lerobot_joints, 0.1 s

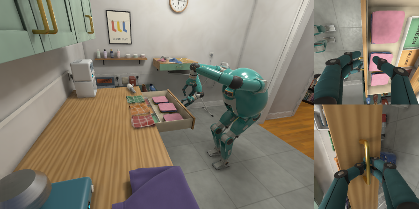R joints 127 40 -130 116 -164 77 141, 599 -98 794, 89 0 -46, -46 0 -89, 0, tips 0 -3 142, 12 1 145, -12 1 145. L joints 123 44 -71 68 -84 94 48, 622 64 980, 10 -9 -99, 99 -7 10, 27, tips 0 23 145, 12 -21 147, -12 -21 147. Torso joints 378. Base. Camera 1172 1082 1433, -24 -86 -44, -97 25 3
{"right_j1.pos": 126.7, "right_j2.pos": 39.7, "right_j3.pos": -129.7, "right_j4.pos": 116.3, "right_j5.pos": -164.2, "right_j6.pos": 76.9, "right_j7.pos": 141.1, "right_grip.pos": 0, "right_thumb_x.pos": 0.0, "right_thumb_y.pos": -2.5, "right_thumb_z.pos": 142.5, "right_index_x.pos": 11.5, "right_index_y.pos": 1.0, "right_index_z.pos": 145.1, "right_middle_x.pos": -11.5, "right_middle_y.pos": 0.7, "right_middle_z.pos": 145.2, "left_j1.pos": 123.2, "left_j2.pos": 44.1, "left_j3.pos": -70.5, "left_j4.pos": 67.9, "left_j5.pos": -83.6, "left_j6.pos": 94.0, "left_j7.pos": 48.2, "left_grip.pos": 21, "left_thumb_x.pos": 0.0, "left_thumb_y.pos": 22.6, "left_thumb_z.pos": 145.5, "left_index_x.pos": 11.5, "left_index_y.pos": -21.4, "left_index_z.pos": 146.5, "left_middle_x.pos": -11.5, "left_middle_y.pos": -21.3, "left_middle_z.pos": 146.5, "t1.pos": 377.7, "forward.pos": 0.0, "left.pos": 0.0, "turn_left.pos": 0.0}

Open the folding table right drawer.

{"right_j1.pos": 126.9, "right_j2.pos": 39.7, "right_j3.pos": -129.6, "right_j4.pos": 117.0, "right_j5.pos": -164.1, "right_j6.pos": 77.3, "right_j7.pos": 141.1, "right_grip.pos": 0, "right_thumb_x.pos": 0.0, "right_thumb_y.pos": 17.0, "right_thumb_z.pos": 130.1, "right_index_x.pos": 11.5, "right_index_y.pos": -16.2, "right_index_z.pos": 134.4, "right_middle_x.pos": -11.5, "right_middle_y.pos": -16.5, "right_middle_z.pos": 134.5, "left_j1.pos": 123.2, "left_j2.pos": 44.2, "left_j3.pos": -70.5, "left_j4.pos": 68.1, "left_j5.pos": -83.6, "left_j6.pos": 94.0, "left_j7.pos": 48.3, "left_grip.pos": 22, "left_thumb_x.pos": 0.0, "left_thumb_y.pos": 22.5, "left_thumb_z.pos": 145.7, "left_index_x.pos": 11.5, "left_index_y.pos": -21.7, "left_index_z.pos": 146.5, "left_middle_x.pos": -11.5, "left_middle_y.pos": -21.4, "left_middle_z.pos": 146.4, "t1.pos": 377.8, "forward.pos": -7.9, "left.pos": 0.0, "turn_left.pos": 0.0}
